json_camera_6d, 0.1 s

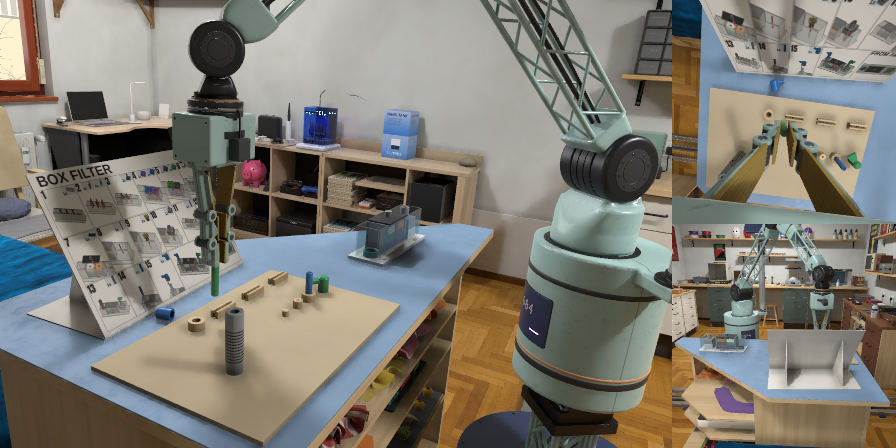R -213 48 917, -7 95 29, 46 -23 86, 12. Base. Camera 465, 6 -96 -29
{"arm": {"position": [-0.213, 0.048, 0.917], "rotation": [-0.884, -0.194, 0.426, 0.463, -0.225, 0.858], "gripper": 0.012}, "base": [0.000, 0.000, 0.000]}

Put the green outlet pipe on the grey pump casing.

{"arm": {"position": [-0.172, 0.023, 0.967], "rotation": [-0.884, -0.186, 0.430, 0.464, -0.234, 0.854], "gripper": 0.000}, "base": [0.000, 0.000, 0.000]}
